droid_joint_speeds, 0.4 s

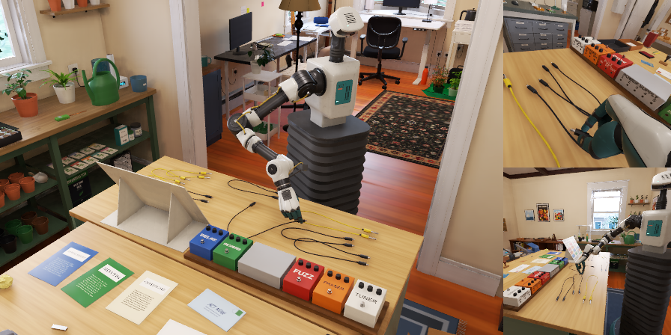R joints -26 58 114 34 -38 60, 396 -397 54, 13 35 -93, 92 -39 -2, 0, tips 15 36 124, 16 57 126, 7 45 62, -10 43 56, -22 42 50. Torso joints 430. Base. Camera 1581 -1164 1051, -80 37 -48, 42 91 0

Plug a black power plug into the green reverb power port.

[-0.02, 0.02, 0.00, -0.01, 0.03, 0.02, 1.00, 0.001, 0.003, -0.002, -0.001, 0.002, 0.000, 0.000, 0.000, 0.000, 0.000, 0.000, 0.000, 0.000, 0.000, 0.000, 0.000, 0.072, 0.050, 0.007]
